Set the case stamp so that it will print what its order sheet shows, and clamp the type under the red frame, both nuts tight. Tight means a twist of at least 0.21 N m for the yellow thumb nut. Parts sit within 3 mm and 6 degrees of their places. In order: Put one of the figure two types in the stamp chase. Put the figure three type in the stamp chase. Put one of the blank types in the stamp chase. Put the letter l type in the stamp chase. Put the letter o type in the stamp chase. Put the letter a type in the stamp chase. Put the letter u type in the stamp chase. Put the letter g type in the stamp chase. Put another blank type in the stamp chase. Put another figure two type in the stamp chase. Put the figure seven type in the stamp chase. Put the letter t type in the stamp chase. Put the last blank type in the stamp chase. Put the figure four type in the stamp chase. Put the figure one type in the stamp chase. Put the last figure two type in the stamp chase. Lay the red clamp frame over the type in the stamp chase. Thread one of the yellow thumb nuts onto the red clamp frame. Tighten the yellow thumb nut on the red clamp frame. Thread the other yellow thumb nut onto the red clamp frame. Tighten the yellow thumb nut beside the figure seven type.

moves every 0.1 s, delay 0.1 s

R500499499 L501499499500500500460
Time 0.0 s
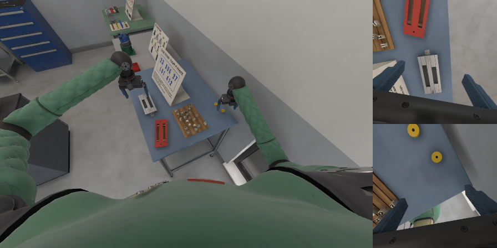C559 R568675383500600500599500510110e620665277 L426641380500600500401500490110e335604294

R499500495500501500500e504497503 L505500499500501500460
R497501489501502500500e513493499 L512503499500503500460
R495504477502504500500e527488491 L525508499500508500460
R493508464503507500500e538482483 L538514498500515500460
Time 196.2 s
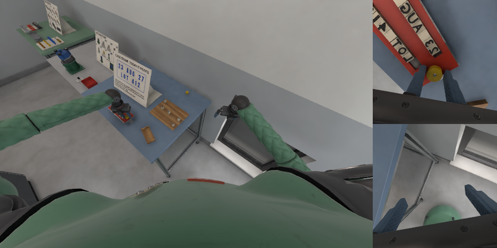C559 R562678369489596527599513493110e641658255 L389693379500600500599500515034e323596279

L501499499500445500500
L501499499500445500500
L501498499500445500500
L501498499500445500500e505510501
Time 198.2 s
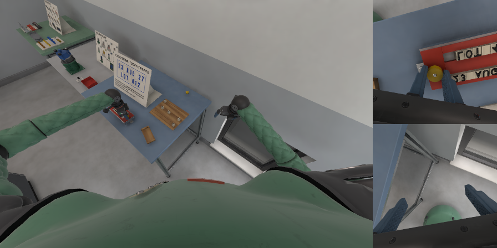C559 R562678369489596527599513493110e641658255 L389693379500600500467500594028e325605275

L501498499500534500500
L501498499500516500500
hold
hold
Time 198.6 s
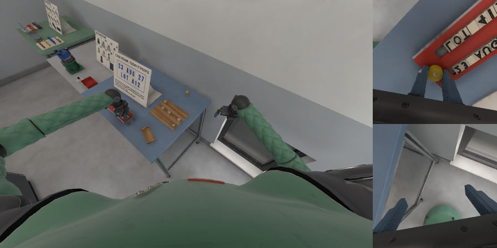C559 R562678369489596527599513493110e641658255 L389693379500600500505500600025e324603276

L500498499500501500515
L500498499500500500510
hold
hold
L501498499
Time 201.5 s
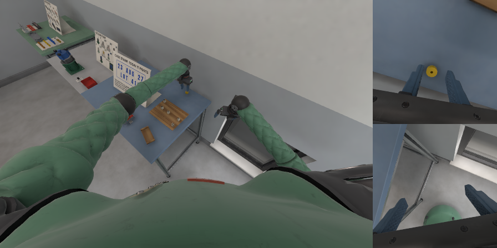C559 R561678368489596527599514492110e639658254 L497687446500600499415500552042e421617342

L505510505
hold
L497499499
L498499499
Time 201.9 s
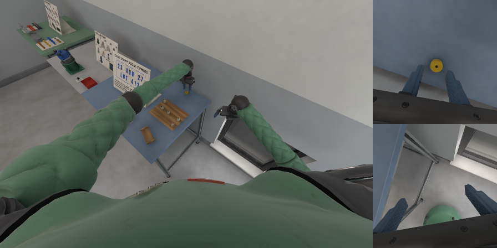C559 R561678368489596527599514493110e639658254 L500691448500600500414500551042e430616343

hold
L499504500
L497512501
L496518500
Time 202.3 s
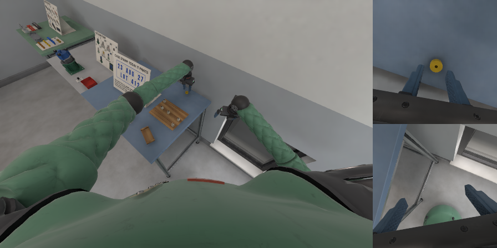C559 R561678368489596527599514493110e639658254 L500692449500600500414500551042e431616343

L497519499
L498515499
L500508499501500500474
L499502499
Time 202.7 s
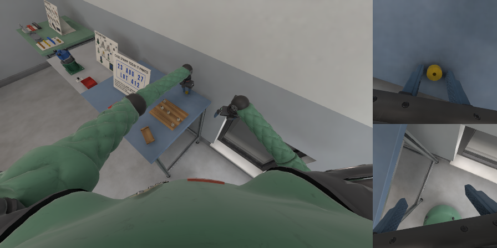C559 R561678368489596527599514493110e639658254 L499700449500600500414500551042e434618342

L499499498
hold
hold
hold
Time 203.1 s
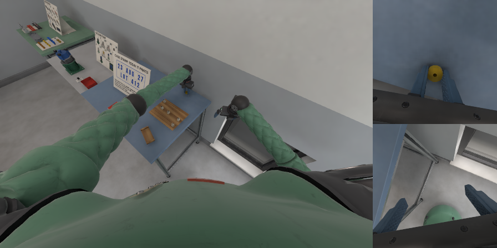C559 R561678368489596527599514493110e639658254 L499701449500600500414499551025e434618342

hold
L499492498
L499483498
L495472494500499500500
L489463488500497500500e478493502
L476465476500488499500
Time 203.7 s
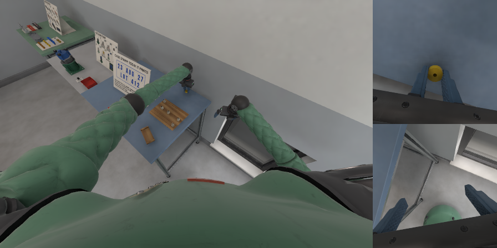C559 R561678368489596527599514493110e639658254 L499695449499600501414499551025e430618342

L464474465499477499500
L455488456499468499500
L453495452499463500500
L452499450499462500500
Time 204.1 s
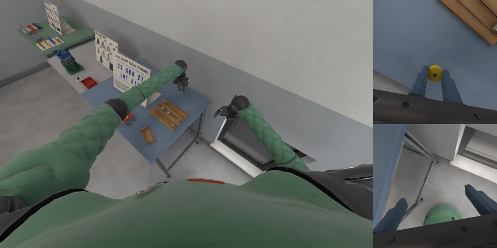C559 R561678368489596527599514493110e639658254 L486685436500600501403500525025e407623335

L451500450499461500500e453525462
L451500452499461500500e456522460
L449500454499461500500e459521458
L445501456499461500500e460520455
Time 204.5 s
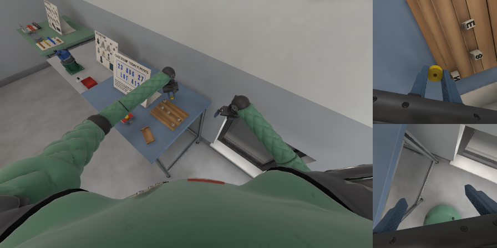C559 R562678368489596527599514493110e640658254 L468684417500600501404500471025e386634319

L442501459499461500500e462517455
L440500465500461500500
L438500471500462500500
L436499478499462500500
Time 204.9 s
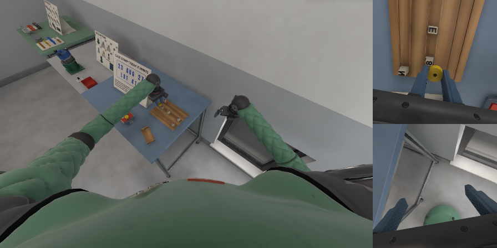C559 R562678368489596527599514493110e640658255 L445685401500600501434501425025e369641300

L434499484499462500500e475503467
L433499491500462500500e478501472
L434499496500462500500e482500476
L433499501500462500500
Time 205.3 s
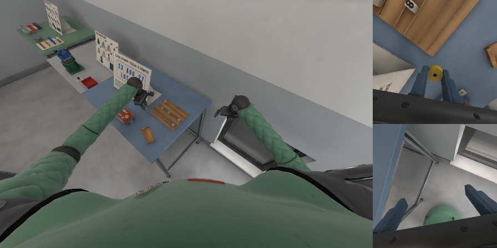C559 R562678368489596527599514493110e640658255 L419685395500600500482500402025e358643284

L433499507500462501500
L433499511500462501500
L434499512500462501500e497498499
L434499513501462501500e498497502
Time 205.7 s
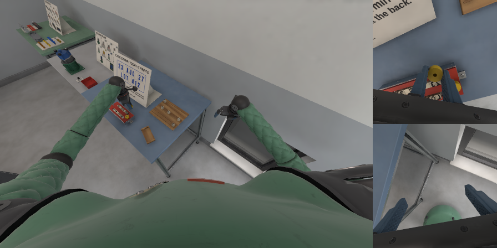C559 R562678369489596527599514493110e641658255 L391685397501600500536500407025e354643277

L434498514501462501500e500496506
L438499513500465500500e502496509
L445499511500471500500e502495512
L460502508500481501500
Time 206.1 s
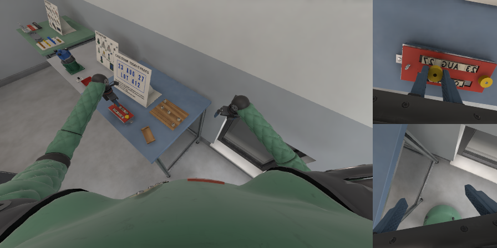C559 R562678368489596527599513493110e641658255 L364685403501600500578499438025e352642277

L473503505501490501500
L488503502
hold
hold
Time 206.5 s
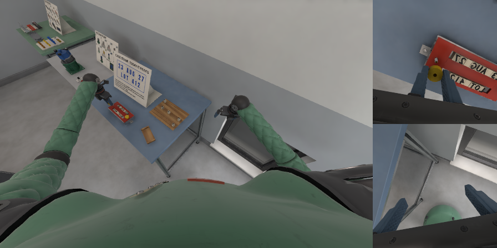C559 R562678368489596527599513493110e641658255 L352687405501600500588500453025e352641278

hold
hold
L501499500
hold
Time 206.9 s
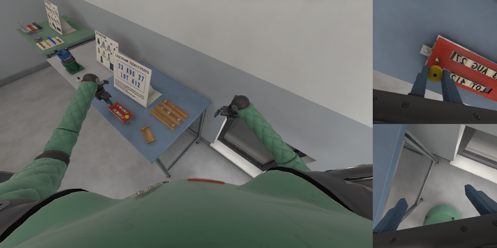C559 R562678368489596527599513493110e641658255 L352687405500600501588500453025e352641278

L501498500
hold
hold
L503499502
L505499506
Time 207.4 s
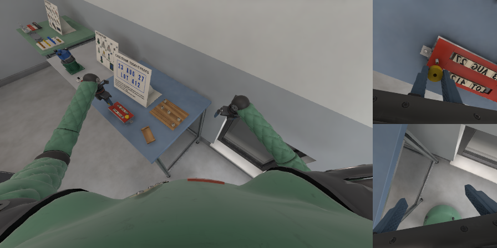C559 R562678368489596527599513493110e641658255 L352687406500600500588500453025e352641279

L506499507
L505499506500500501500
L503500502
L502501500
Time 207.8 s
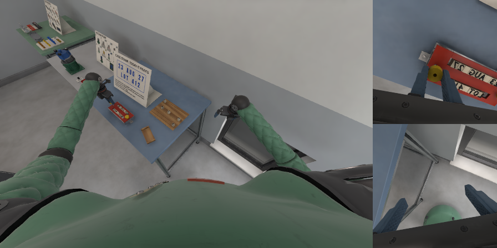C559 R562678368489596527599513493110e641658255 L354688409500600500588500453025e354641281

L500501498
L500502499
L500502499
L501503499
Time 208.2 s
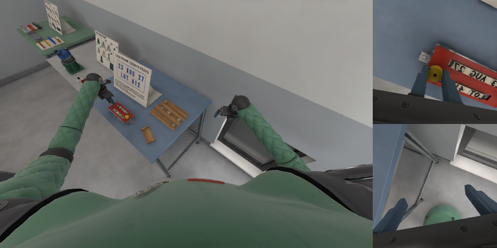C559 R562678368489596527599513493110e641658255 L354689409500600500588500453025e354641282

hold
hold
L501498499
L501495499
hold
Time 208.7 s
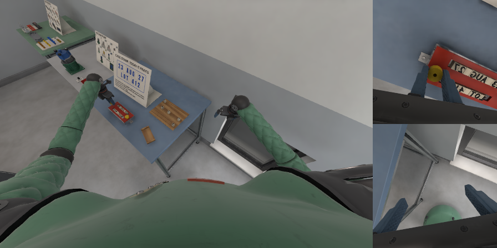C559 R562678368489596527599513493110e641658255 L354689409500600500588501453025e355641282

hold
L501499498
L501500498
L501501499
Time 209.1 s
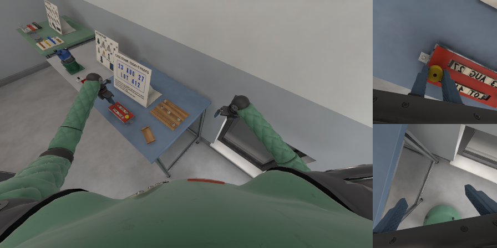C559 R562678368489596527599513493110e641658255 L354689409500600500588500453025e355641282

L500502499
hold
hold
L500498499
L500495499
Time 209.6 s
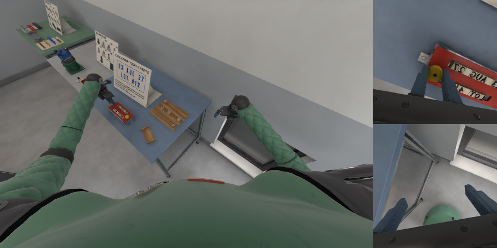C559 R562678368489596527599513493110e640658255 L354689409500600500588501453025e355641282

hold
hold
L501499499
L501500499
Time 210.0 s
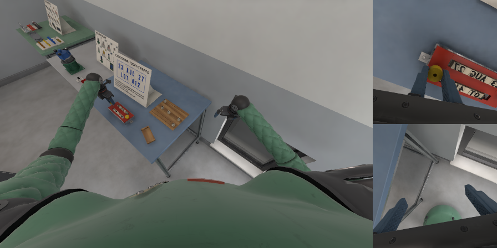C559 R562678368489596527599513493110e641658255 L354688409500600500588500453025e355641282

L501501499
L501502499
hold
hold
L501498499
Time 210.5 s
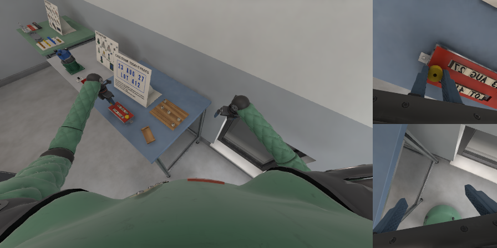C559 R562678368489596527599513493110e641658255 L354689409500600500588501453025e355641282

L501495498
hold
L500497498
L500499498
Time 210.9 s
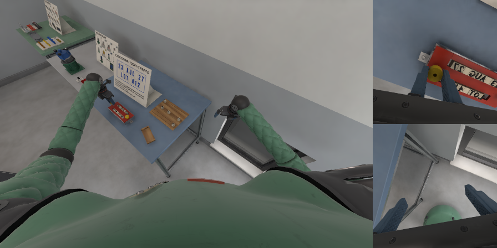C559 R562678368489596527599513493110e641658255 L354688409500600500588500453025e355641282

L500500499
L500501499
L501501499
L501500499
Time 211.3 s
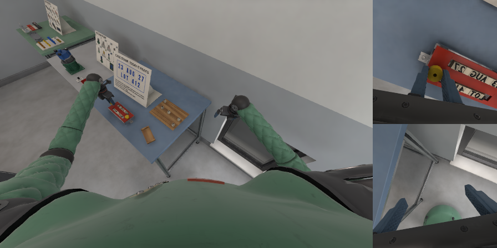C559 R562678368489596527599513493110e641658255 L354689409500600500588500453025e355641282

hold
hold
L501502499
L501505500
L501506500
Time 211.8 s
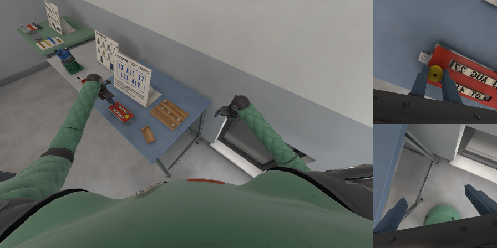C559 R562678368489596527599513493110e641658255 L354690409500600500588500453025e355642282

L501503500500504500500e501497507
L501502500500524500500e493490506
L501500500500545500500
L501499500500557500500
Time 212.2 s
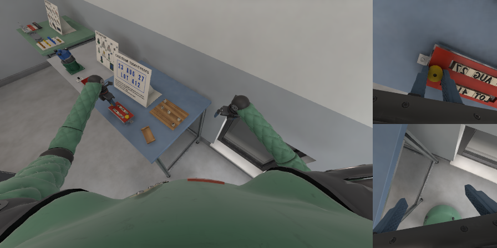C559 R562678369489596527599513493110e641658255 L354692409500600500581500441025e354640282

L502498500500561500500
L502498500500560499500e487480507
L502498500500560499500
L502498499500560500500
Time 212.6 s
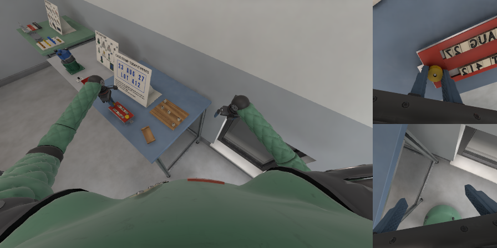C559 R562678369489596527599513493110e641658256 L354693409500600500511500401025e347633282

L502498499500561500500
L502498499500561500500
L502498499500560500500
L502498499500560500500e493484509
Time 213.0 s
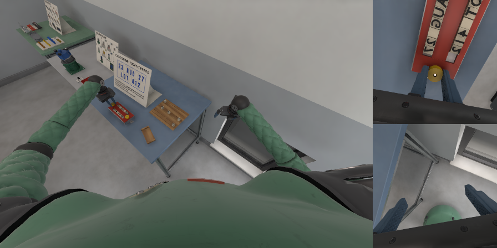C559 R562678369489596527599513493110e641658255 L354693409500600500432500426025e342626283

L502498499500560500500
L502497499500559500500
L501497499500560500500
L501497499500561500500
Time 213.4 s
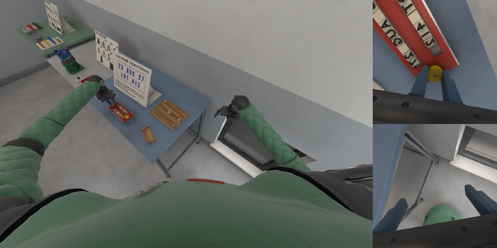C559 R562678368489596527599513493110e641658255 L354693409500600500400500502025e338620284

L501497499500560500500
L501497499500560500500
L501497499500560500500e498488509
L501497499500560500500
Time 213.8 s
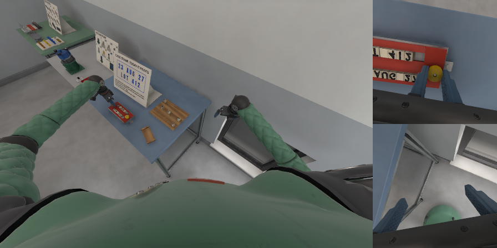C559 R562678368489596527599513493110e641658255 L354693409500600500437500577025e336615285

L501497499501559500500
L501497499501559500500
L500497499500558500500
L500497499501558500500
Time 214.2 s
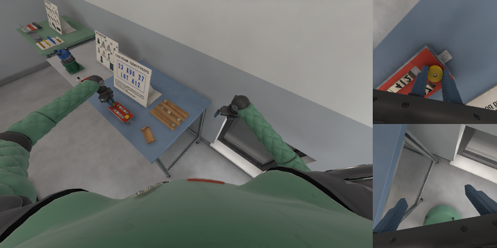C559 R562678368489596527599513493110e641658255 L354693409500600500515500599025e333611286

L501497500501558500500e501491509
L501497500501558501500
L501497500501557500500
L501497500501541500500
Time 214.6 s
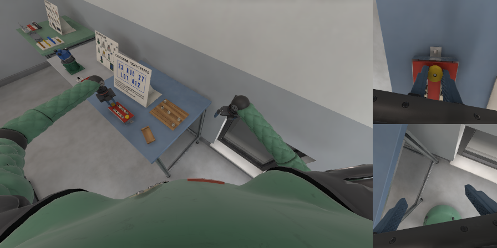C559 R562678368489596527599513493110e641658255 L354693409500600500583500556025e332607287

L501497500501519500500
hold
hold
L501497500500499500514
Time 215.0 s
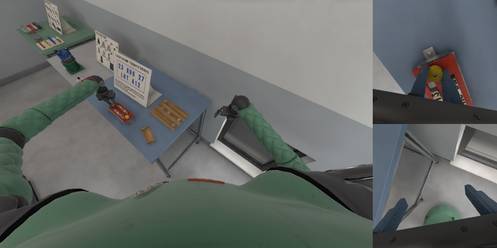C559 R562678368489596527599513493110e641658255 L354693409500600500598500521025e332606287

L501497500500499500509
hold
hold
hold
